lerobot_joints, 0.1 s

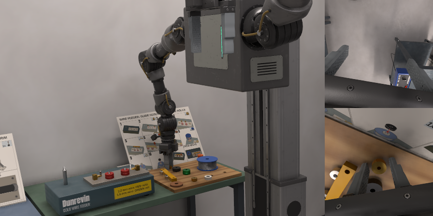R joints 8 76 -112 85 14 -9 -39, 21 -610 790, 0 0 -100, -75 -67 0, 39. L joints -13 136 17 108 -72 42 127, 411 481 1386, 0 0 -100, 0 100 0, 110. Torso joints 934. Base. Camera 849 1226 1417, -40 -90 -17, -91 41 -5
{"right_j1.pos": 8.1, "right_j2.pos": 76.4, "right_j3.pos": -112.0, "right_j4.pos": 84.9, "right_j5.pos": 13.8, "right_j6.pos": -8.5, "right_j7.pos": -38.6, "right_grip.pos": 35, "left_j1.pos": -12.8, "left_j2.pos": 136.1, "left_j3.pos": 16.6, "left_j4.pos": 107.6, "left_j5.pos": -72.1, "left_j6.pos": 41.7, "left_j7.pos": 126.8, "left_grip.pos": 100, "t1.pos": 934.5, "forward.pos": 0.0, "left.pos": 0.0, "turn_left.pos": 0.0}

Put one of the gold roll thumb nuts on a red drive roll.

{"right_j1.pos": 8.0, "right_j2.pos": 76.4, "right_j3.pos": -112.1, "right_j4.pos": 84.8, "right_j5.pos": 13.8, "right_j6.pos": -8.5, "right_j7.pos": -38.6, "right_grip.pos": 0, "left_j1.pos": -12.8, "left_j2.pos": 136.1, "left_j3.pos": 16.7, "left_j4.pos": 107.6, "left_j5.pos": -72.1, "left_j6.pos": 41.7, "left_j7.pos": 126.8, "left_grip.pos": 100, "t1.pos": 934.5, "forward.pos": 0.0, "left.pos": -0.1, "turn_left.pos": 0.0}
